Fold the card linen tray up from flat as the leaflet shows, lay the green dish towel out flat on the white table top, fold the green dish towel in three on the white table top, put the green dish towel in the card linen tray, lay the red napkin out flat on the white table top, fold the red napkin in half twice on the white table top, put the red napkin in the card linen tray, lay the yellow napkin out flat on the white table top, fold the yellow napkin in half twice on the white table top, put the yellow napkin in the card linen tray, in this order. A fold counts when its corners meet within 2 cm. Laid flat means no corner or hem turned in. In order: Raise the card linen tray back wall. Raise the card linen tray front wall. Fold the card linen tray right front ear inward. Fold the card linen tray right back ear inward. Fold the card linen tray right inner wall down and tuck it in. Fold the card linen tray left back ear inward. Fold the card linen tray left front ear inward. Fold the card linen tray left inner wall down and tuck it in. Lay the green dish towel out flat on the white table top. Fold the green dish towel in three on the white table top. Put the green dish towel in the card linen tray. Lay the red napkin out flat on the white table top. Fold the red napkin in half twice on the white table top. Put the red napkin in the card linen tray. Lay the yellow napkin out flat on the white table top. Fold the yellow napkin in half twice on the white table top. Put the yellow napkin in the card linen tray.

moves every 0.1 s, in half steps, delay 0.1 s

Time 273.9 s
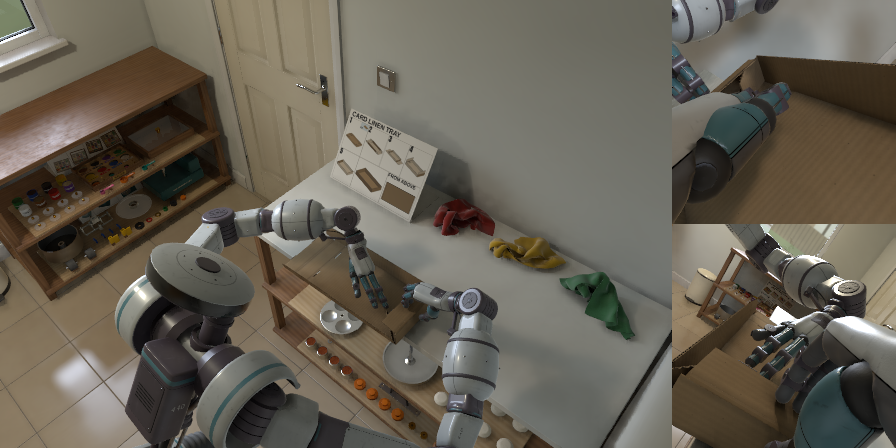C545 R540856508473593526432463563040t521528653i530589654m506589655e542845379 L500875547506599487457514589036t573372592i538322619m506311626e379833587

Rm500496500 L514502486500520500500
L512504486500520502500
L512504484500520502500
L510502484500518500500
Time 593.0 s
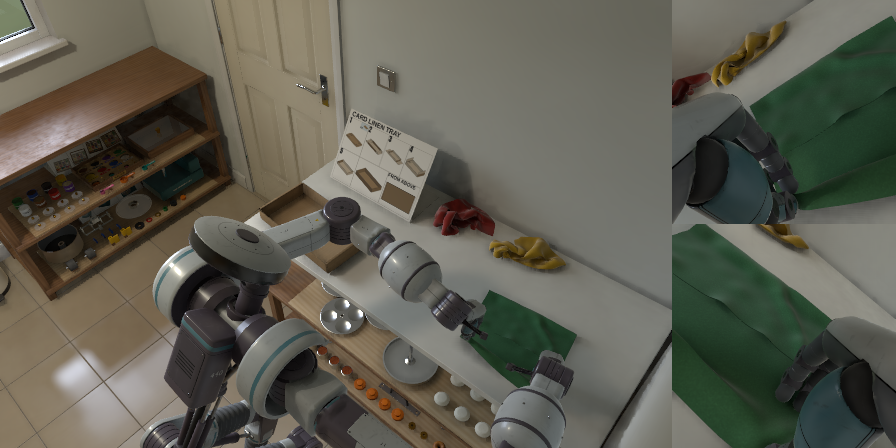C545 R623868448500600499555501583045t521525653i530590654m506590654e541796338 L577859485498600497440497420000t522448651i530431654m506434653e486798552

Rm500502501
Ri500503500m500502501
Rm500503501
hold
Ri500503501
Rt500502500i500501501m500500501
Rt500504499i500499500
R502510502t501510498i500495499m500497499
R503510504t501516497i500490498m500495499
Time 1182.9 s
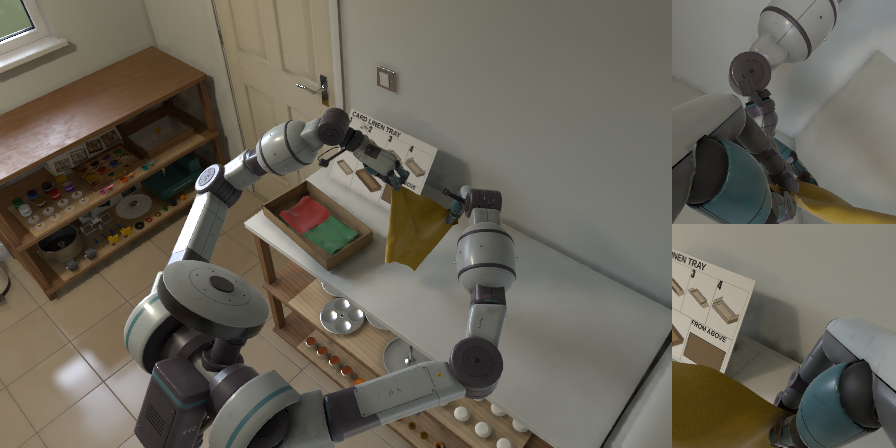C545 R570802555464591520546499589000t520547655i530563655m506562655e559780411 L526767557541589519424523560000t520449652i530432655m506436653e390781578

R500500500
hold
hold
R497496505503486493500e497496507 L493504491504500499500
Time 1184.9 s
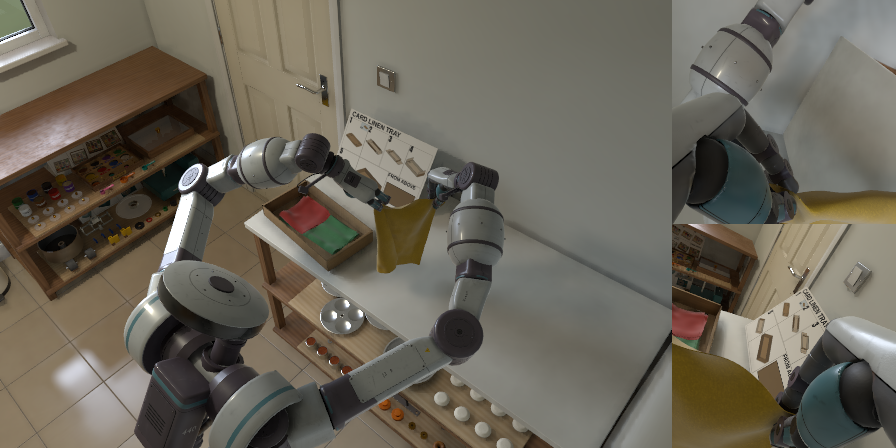C545 R558796568488598516463481591000t519547655i530562654m506562655e552784434 L511775544543583536426509567000t520449652i530432655m506436653e377780580

R476490512517482491500 L486516486506502499500
R476488512517484491500 L486516486506500499500
R474486512515484492500 L486516486506502501500
R474488512515484492500e499506504 L485516484508502501500e486496500
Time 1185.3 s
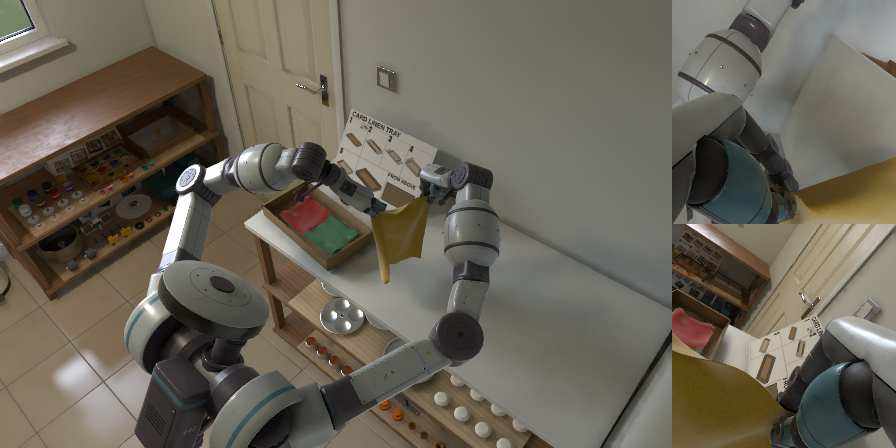C545 R553794571492596526451473583000t519547655i530562654m506562655e552786434 L509778541544581540427506568000t520449652i530432655m506436653e374781580

R472490514515484492500e497504507 L485516484
R472490514515484492500 L486516486506500499500
R472488512513484492500 L488518488506502499500
R474490514513486494500 L490520489506502501500
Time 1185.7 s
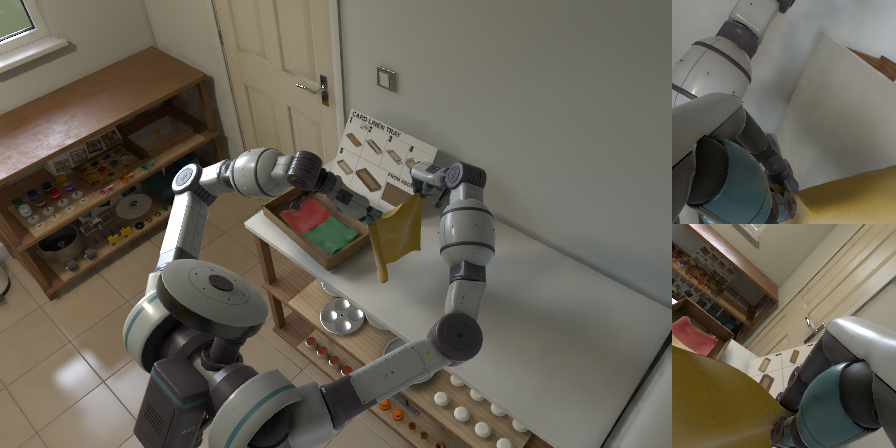C545 R547791574495593536440469573000t519547655i530561654m506562655e552788435 L506781538544578544427503569000t520449652i530432655m506436653e371780580

R476490514513486494500 L491516491506500501500
R485494508
L497502496
hold
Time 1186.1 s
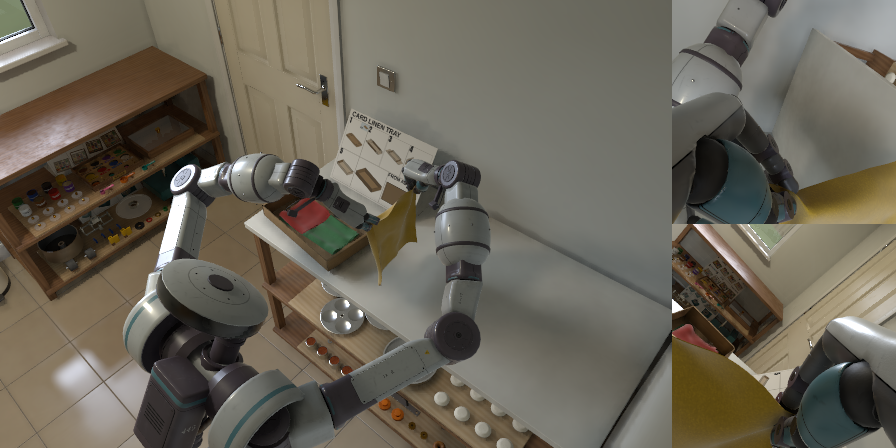C545 R543789577495590542432466565000t518547655i530561654m506563655e551790437 L504784537544577547428500569000t520449652i530432655m506436653e370781580

hold
hold
hold
hold
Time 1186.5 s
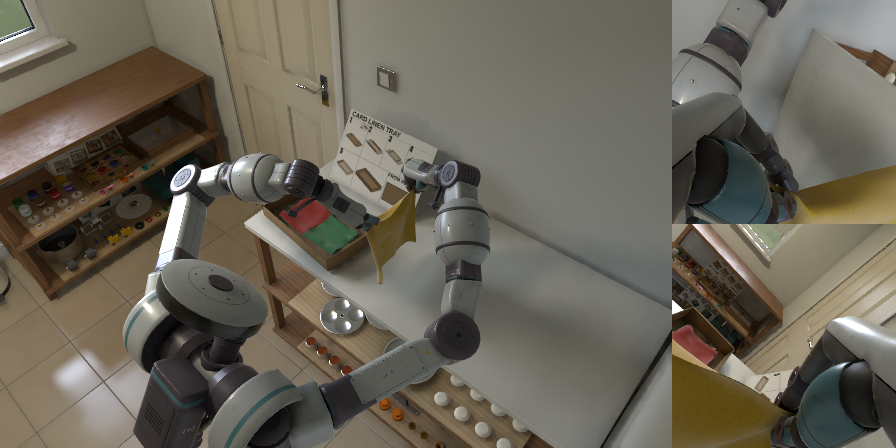C545 R543789577495590542432466565000t518547655i530561654m506563655e551790437 L504784536544577547428500569000t520449652i530432655m506436653e370781580

hold
hold
hold
hold
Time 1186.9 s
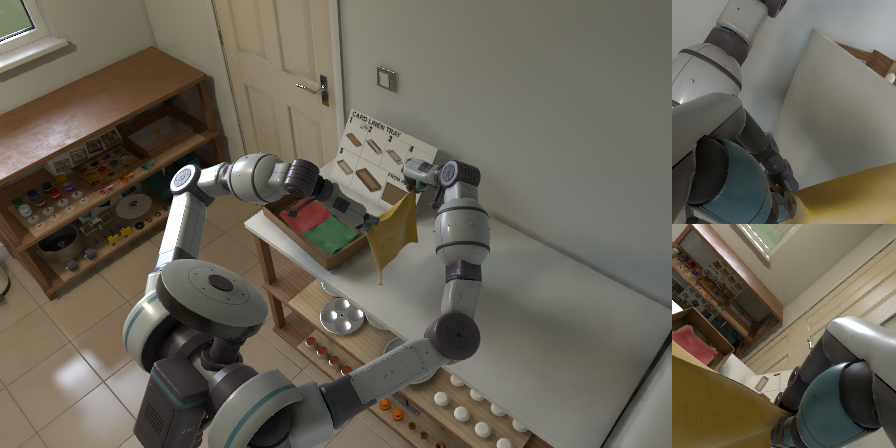C545 R543789577495590542432466565000t518547655i530561654m506563655e551790437 L504784536544577547428500569000t520449652i530432655m506436653e370781580

hold
hold
hold
hold
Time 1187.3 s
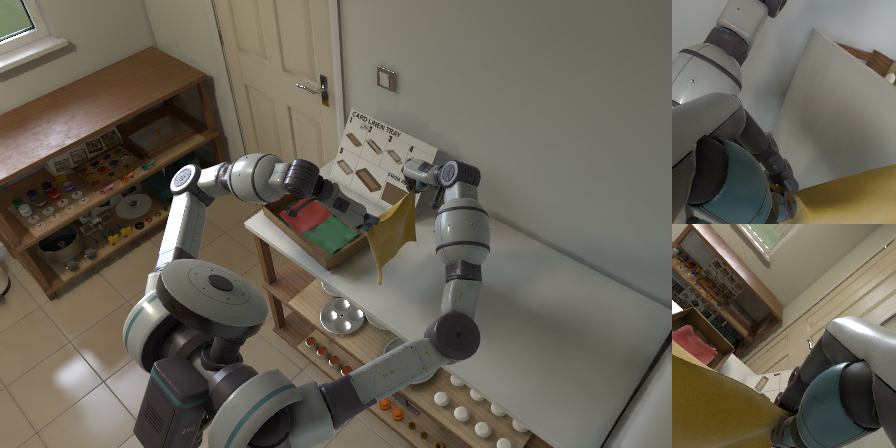C545 R543789577495590542432466565000t518547655i530561654m506563655e551790437 L504784537544577547428500569000t520449652i530432655m506436653e370781580

hold
hold
hold
hold
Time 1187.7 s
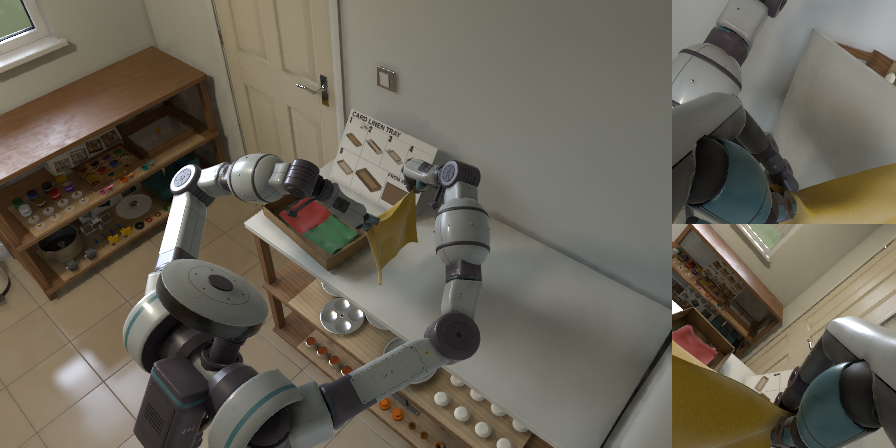C545 R543789577495590542432466565000t518547655i530561654m506563655e551790437 L504784537544577547428500569000t520449652i530432655m506436653e370781580

hold
hold
hold
hold
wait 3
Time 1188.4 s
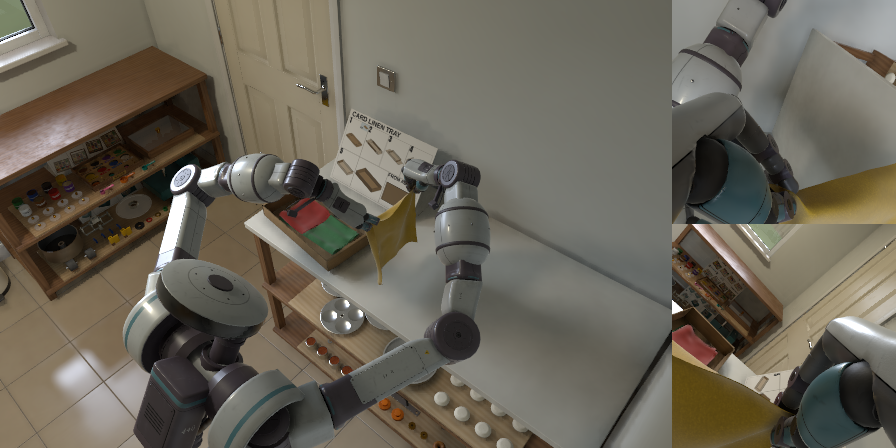C545 R543789577495590542432466565000t518547655i530561654m506563655e551790437 L504784537544577547428500569000t520449652i530432655m506436653e370781580

hold
hold
hold
hold
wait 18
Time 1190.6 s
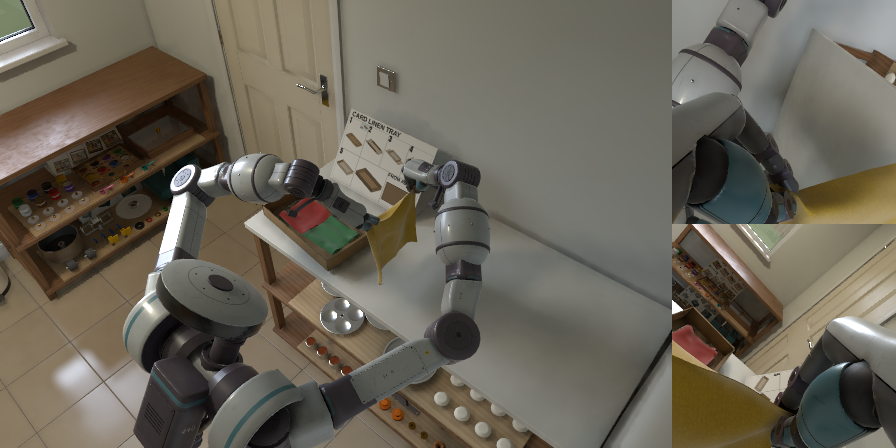C545 R543789577495590542432466565000t518547655i530561654m506563655e551790437 L504784537544577547428500569000t520449652i530432655m506436653e370781580

hold
hold
hold
hold
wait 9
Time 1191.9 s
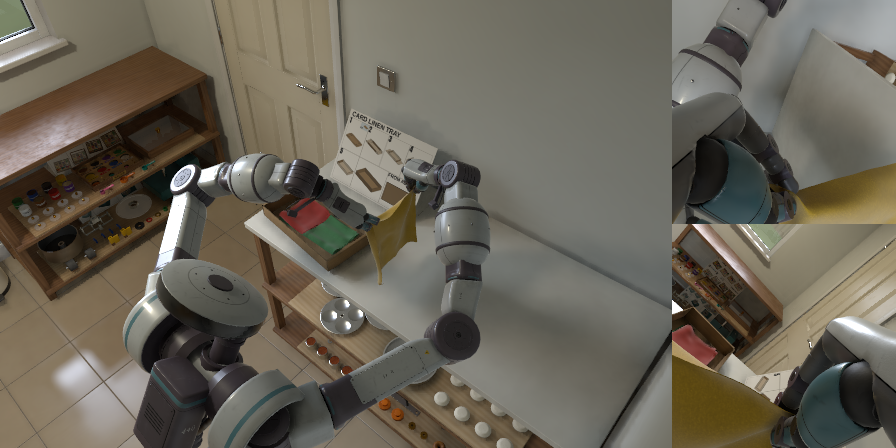C545 R543789577495590542432466565000t518547655i530561654m506563655e551790437 L504784537544577547428500569000t520449652i530432655m506436653e370781580

hold
hold
hold
hold
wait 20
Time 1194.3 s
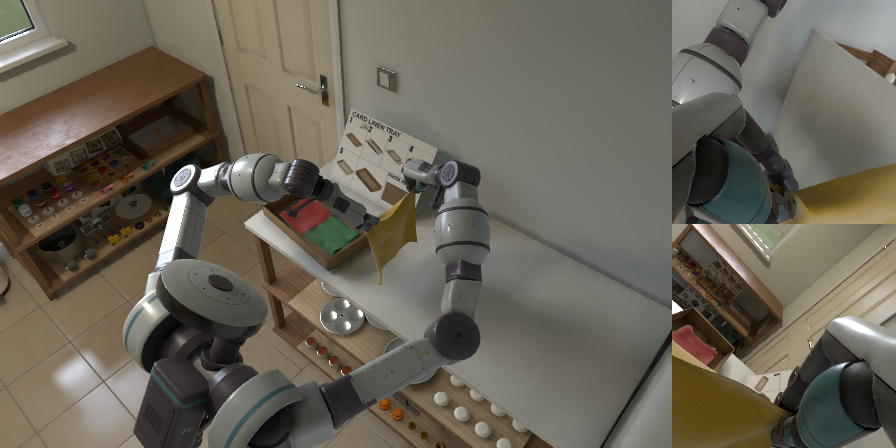C545 R543789577495590542432466565000t518547655i529561654m506563655e551790437 L504784537544577547428500569000t520449652i530432655m506436653e370781580

hold
hold
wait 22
R509502491500498498500 L509502493500502498500
R518504483 L520504483498502498500
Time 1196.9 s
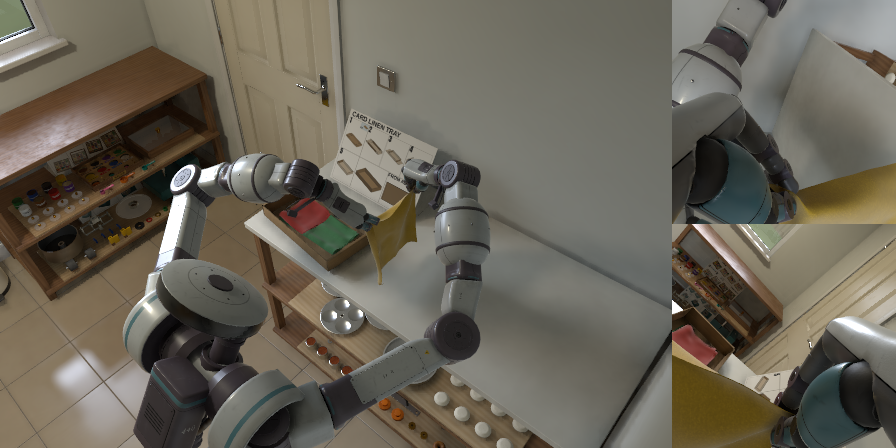C545 R543789577495590542432466565000t518547655i529561654m506563655e551790437 L504784536544577547428500569000t520449652i530432655m506436653e370781580

R525504478500498498500 L525504478498502500500
R527504476497498496500 L527504476498502500500
R527504476e509492482 L525504476498504498500
R525504476497498496500 L523504476498504498500e528500498
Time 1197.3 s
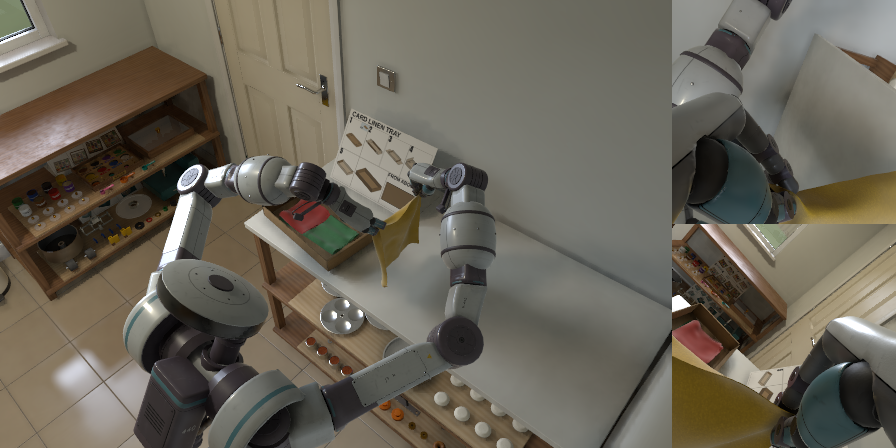C545 R548790572497591542430468564000t518547655i529561654m506563655e552790434 L509785532545577544429501570000t520449652i530432655m506436653e375781580

R528504473497498496500 L525504476496504499500
R530498471497498496500 L530502471
R534506469495498497500 L531510467496504499500
R536504470495498497500 L535504466
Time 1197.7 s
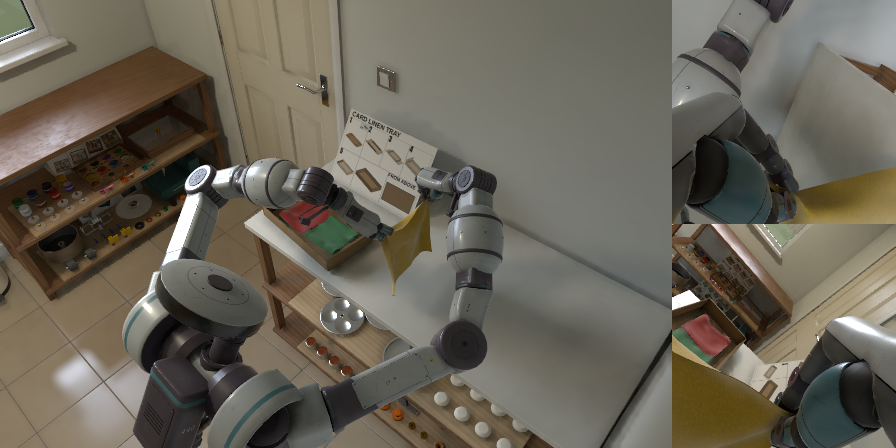C545 R553790566498592540429471564000t518547655i530561654m506563655e554789430 L514786526547578542431503572000t520449652i530432655m506436653e382782579

R538504468495498497500 L535504466496504499500
R537502464495498497500 L537504466496504499500e542500494
R539502462495498497500 L537504464496504499500e540498494
R541504461497496496500e507496481 L537504462496504499500e542498494
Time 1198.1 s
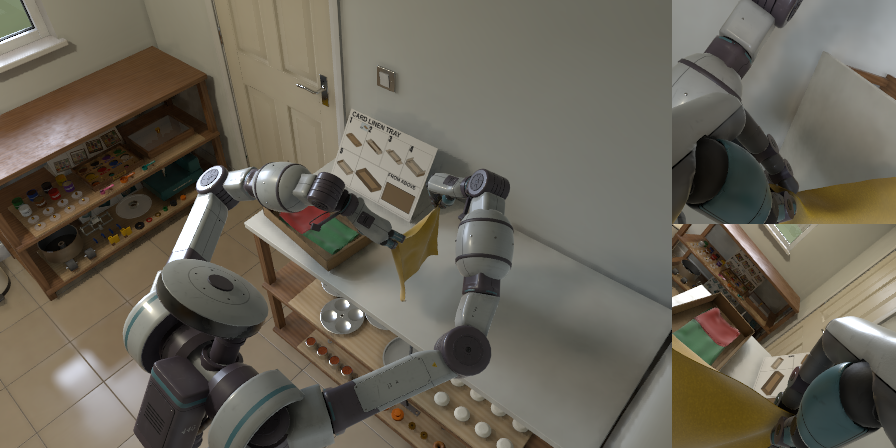C545 R561791559500593537427474564000t518547655i529561654m506563655e555789427 L522787519549579538433506574000t520449652i530432655m506436653e390782578

R543508461497496494500 L537504462495506497500e539504492
R543500463497498494500 L538502460495506497500
R541512461493498495500 L538510458496504499500
R543504461 L542504459495504497500
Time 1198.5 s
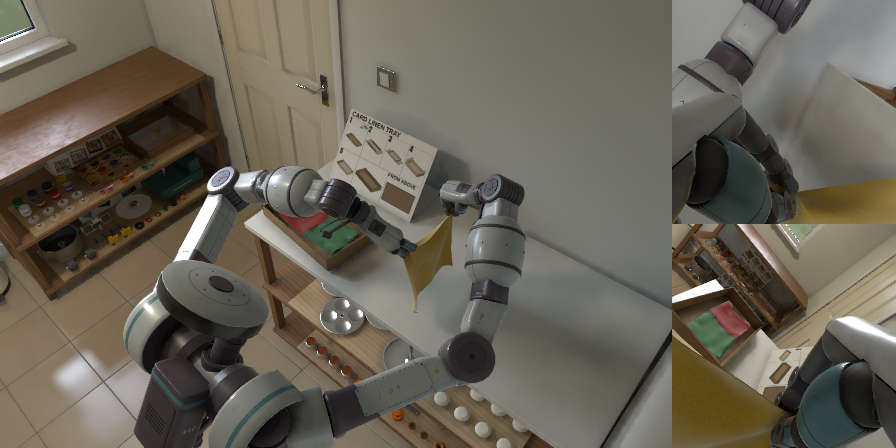C545 R570793551502593536425478563000t518547655i530561654m506563655e557789422 L530788510551579534435509576000t520449652i530432655m506436653e399782576

R543504461495496497500e503490481 L542506457495506497500
R543504461495496495500 L540506456496506499500
R541502461495498495500 L540506459496504499500
R539504462495498495500 L541508461496504499500
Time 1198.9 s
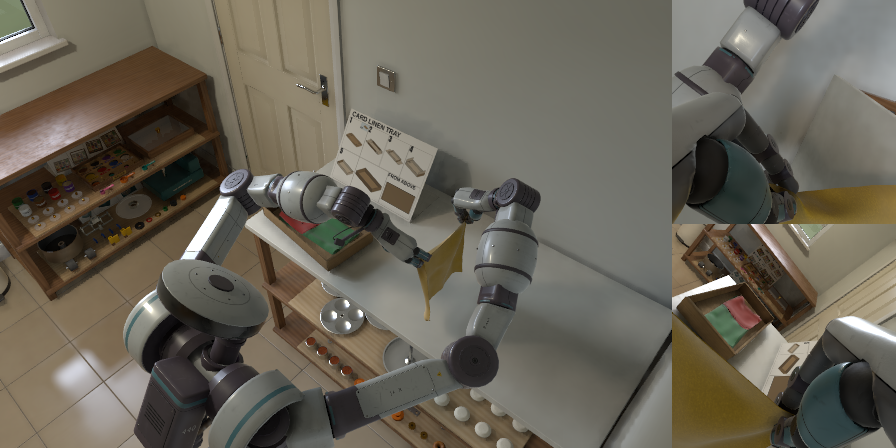C545 R579793543504594533423482561000t518547655i530561654m506563655e558787419 L538789502553580530438512577000t520449652i530432655m506437653e409783573

R541504463495498495500 L539506466495504497500
R540504468495498495500 L537504466495504497500e538504484
R536504468495498497500e502490490 L536504468496504499500e534500485
R534502469497498496500e502490488 L534504469498504498500
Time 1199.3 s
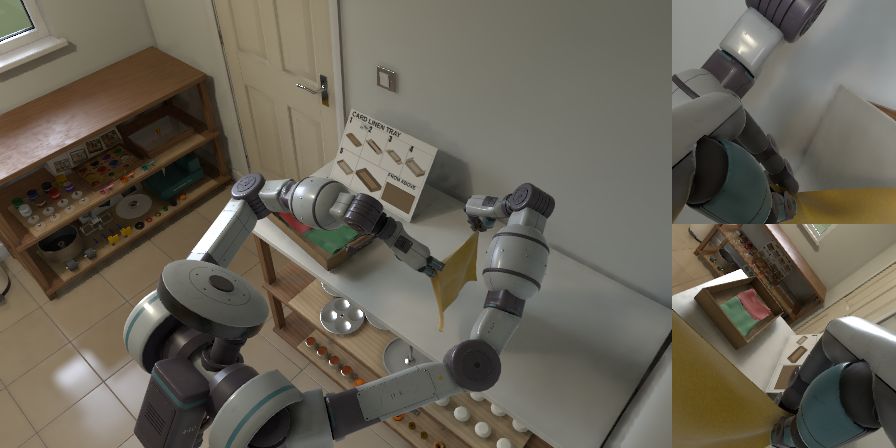C545 R587794535507595530422486561000t518547655i530561654m506563655e558787416 L547791494554580526440515579000t520449652i530432655m506437653e418784570

R531502467497498496500e504490487 L532502469497504496500
R530506469495498497500 L529502467495504497500
R530508473495498497500 L528506471496504499500
R527500478497498496500 L528500473
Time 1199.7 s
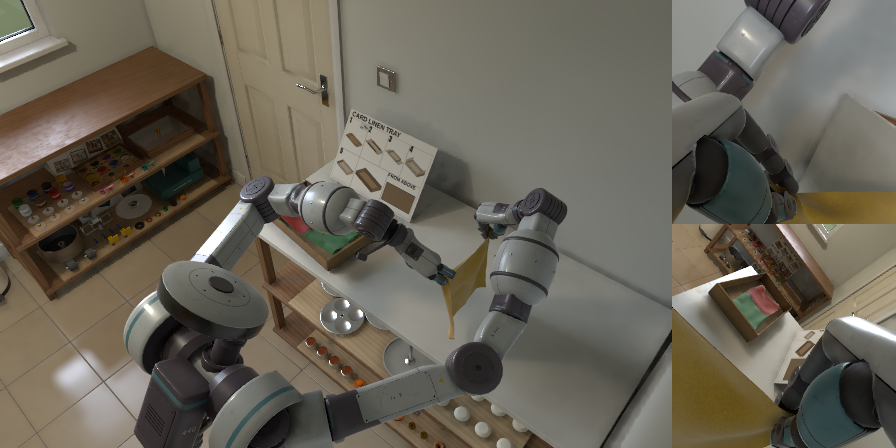C545 R594795528508596528420489560000t518547655i530561654m506563655e559786414 L553791487556580522442518580000t520449652i530432655m506437653e426785566

R525502476497498496500 L527504476498502498500
R525502476497498496500 L524504474498504498500
R523502478497498496500 L523506476498504498500
R521504481 L521506479498502498500e520500487
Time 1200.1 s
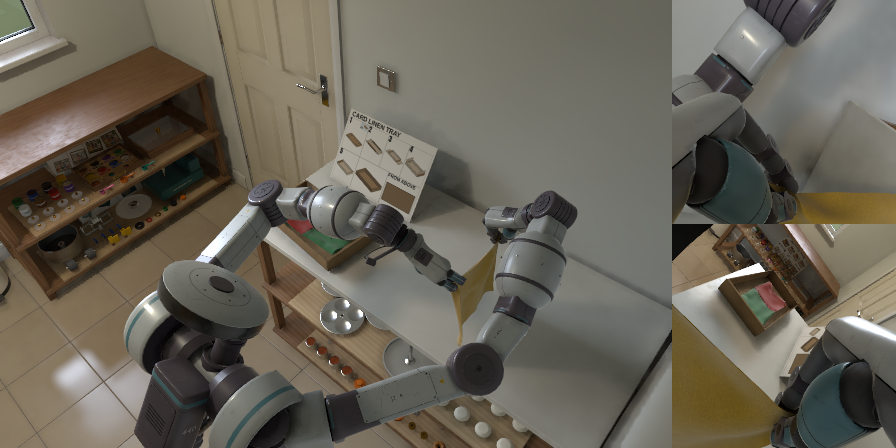C545 R599796524510596527419492559000t518547655i530561654m506563655e559785413 L559792482557580520444520581000t520449652i530432655m506437653e432786563

R514502486 L512504486
hold
hold
R498500502
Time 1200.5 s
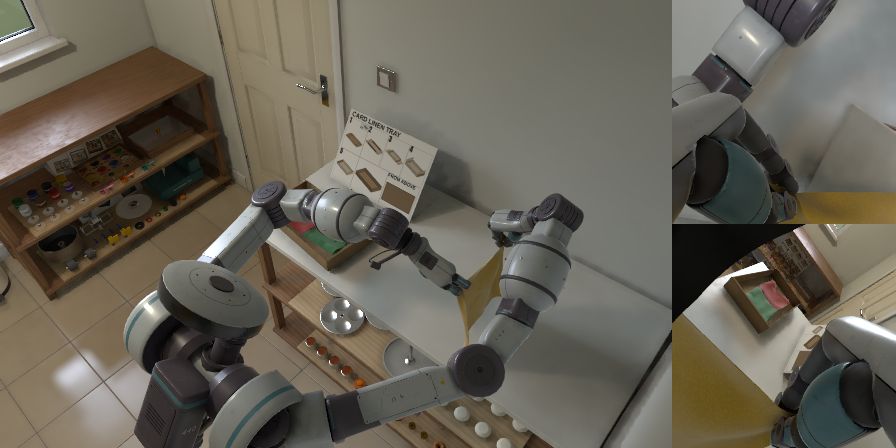C545 R601796521511596527419492558000t518547655i530561654m506563655e559784412 L561793480557580519445520581000t520449652i530432655m506437653e434786561

hold
hold
hold
hold
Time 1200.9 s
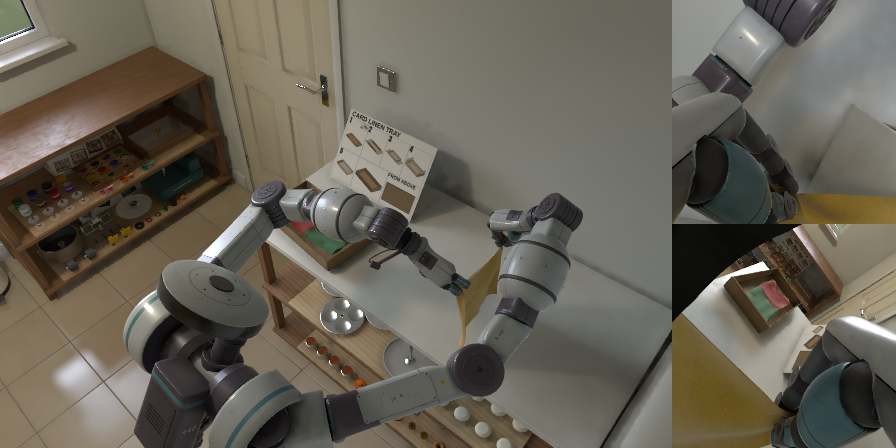C545 R601796521511596527419493558000t518547655i530561654m506563655e559784412 L561793480557580519445521581000t520449652i530432655m506437653e434786561

hold
L500500500
hold
hold
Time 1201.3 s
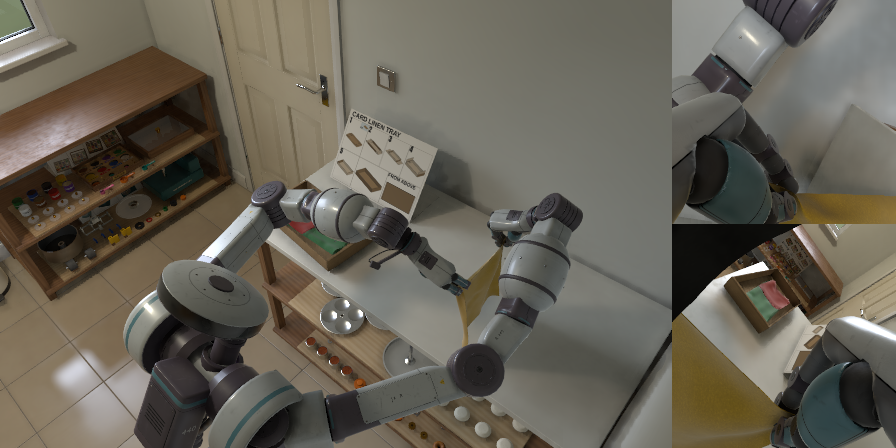C545 R601796521511596527419493558000t518547655i530561654m506563655e559784412 L561793480557580519445521581000t520449652i530432655m506437653e434786561

hold
hold
hold
hold
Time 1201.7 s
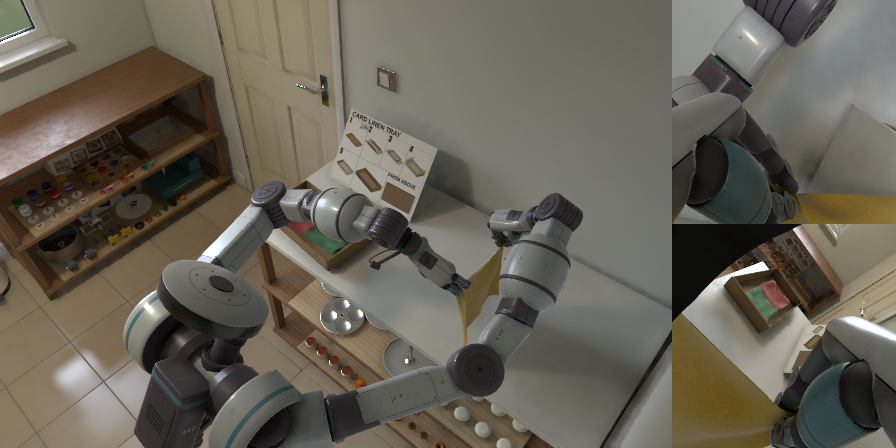C545 R601796521511596527419493558000t518547655i530561654m506563655e559784412 L561793480557580519445521581000t520449652i530432655m506437653e434787561

hold
hold
hold
hold
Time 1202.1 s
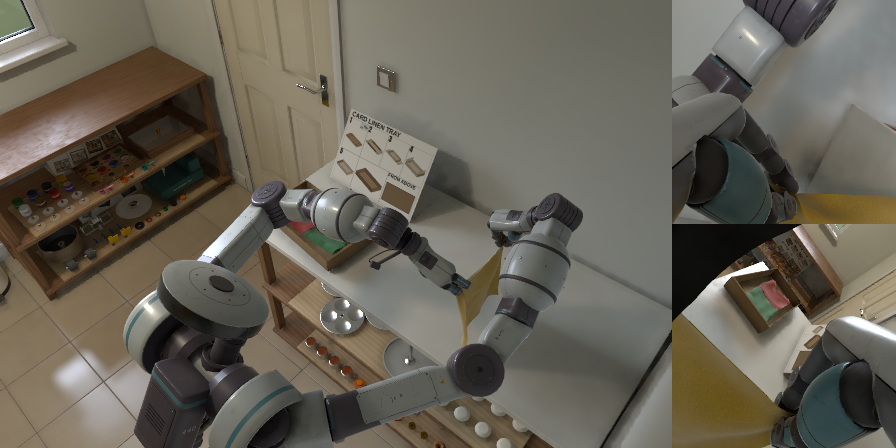C545 R601796521511596527419493558000t518547655i530561654m506563655e559784412 L561793480557580519445521581000t520449652i530432655m506437653e434787561

hold
hold
hold
hold
